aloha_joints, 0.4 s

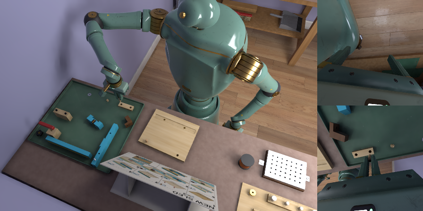R joints 113 48 -105 117 123 -97 79, 459 -205 902, 0 0 -100, 31 -95 0, 9. L joints -31 23 -21 77 12 -35 37, 21 302 416, 0 0 -100, 0 100 0, 110. Torso joints 243. Base. Camera 815 397 1871, -39 -36 -85, -65 76 -3
[-0.538, 0.404, -0.361, 1.349, 0.213, -0.602, 0.638, 1.00, 1.970, 0.839, -1.833, 2.035, 2.142, -1.692, 1.372, 0.08, 0.243, 0.000, 0.000, 0.000]

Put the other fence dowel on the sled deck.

[-0.539, 0.403, -0.360, 1.350, 0.211, -0.604, 0.639, 1.00, 1.969, 0.841, -1.833, 2.035, 2.141, -1.691, 1.371, 0.00, 0.243, -0.001, -0.006, 0.029]
